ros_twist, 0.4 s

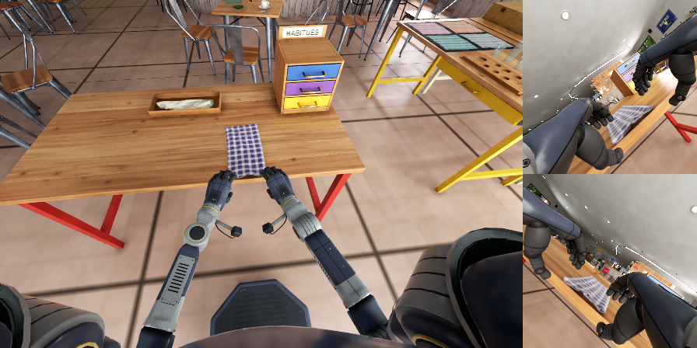R 497 -65 47, 65 24 -72, 68 25 69, 50, tips 15 14 124, 21 79 125, 4 79 125, -12 80 122, -27 82 109. L 496 64 48, 65 -23 -72, -68 25 -69, 50, tips 15 -15 124, 21 -79 125, 4 -79 125, -13 -80 122, -28 -82 109. Base. Head -6 54. Camera 104 -7 661, 58 -6 -81, -10 -100 0

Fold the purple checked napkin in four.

right_twist: {linear: {x: 0.003, y: -0.005, z: -0.049}, angular: {x: 0.03, y: -0.06, z: 0.00}}
right_gripper: {position: 0.053}
right_thumb: {thumb_x: 0.000, thumb_y: 0.000, thumb_z: 0.000}
right_index: {index_x: 0.000, index_y: 0.002, index_z: 0.000}
right_middle: {middle_x: 0.000, middle_y: 0.003, middle_z: 0.000}
right_ring: {ring_x: 0.000, ring_y: 0.002, ring_z: 0.000}
right_little: {little_x: 0.000, little_y: 0.003, little_z: 0.000}
left_twist: {linear: {x: 0.000, y: 0.005, z: -0.050}, angular: {x: -0.01, y: -0.05, z: 0.01}}
left_gripper: {position: 0.053}
left_thumb: {thumb_x: 0.000, thumb_y: 0.003, thumb_z: 0.000}
left_index: {index_x: -0.002, index_y: -0.002, index_z: 0.000}
left_middle: {middle_x: 0.000, middle_y: -0.003, middle_z: 0.000}
left_ring: {ring_x: 0.000, ring_y: 0.000, ring_z: 0.000}
left_little: {little_x: 0.000, little_y: 0.000, little_z: 0.000}
cmd_vel: {linear: {x: 0.000, y: 0.000}, angular: {z: 0.000}}
head: {pan: 0.00, tilt: 0.00}
